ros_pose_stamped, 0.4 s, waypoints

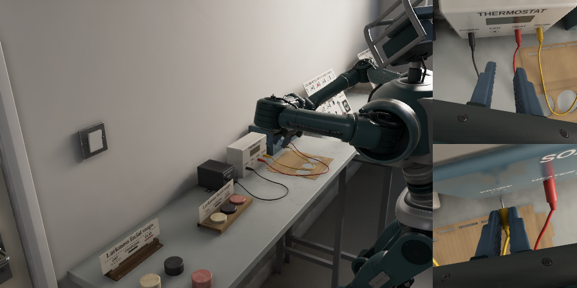R 555 -191 898, 44 1 -90, 2 -100 0, 11. L 496 36 1000, 49 -15 -86, -29 -96 0, 24. Base. Camera -221 1359 1604, 55 -74 -37, -81 -58 -4
right_pose: {position: {x: 0.5552, y: -0.1914, z: 0.8982}, orientation: {x: -0.974, y: -0.009, z: -0.225, w: 0.002}}
right_gripper: {position: 0.0111}
left_pose: {position: {x: 0.4958, y: 0.0356, z: 1.0003}, orientation: {x: 0.953, y: -0.142, z: 0.265, w: 0.040}}
left_gripper: {position: 0.0241}
base: {forward: 0.0000, left: 0.0000, turn_left: 0.000}

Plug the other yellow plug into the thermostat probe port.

right_pose: {position: {x: 0.5576, y: -0.1921, z: 0.8972}, orientation: {x: -0.974, y: -0.009, z: -0.226, w: 0.001}}
right_gripper: {position: 0.0000}
base: {forward: 0.0000, left: -0.0002, turn_left: 0.000}
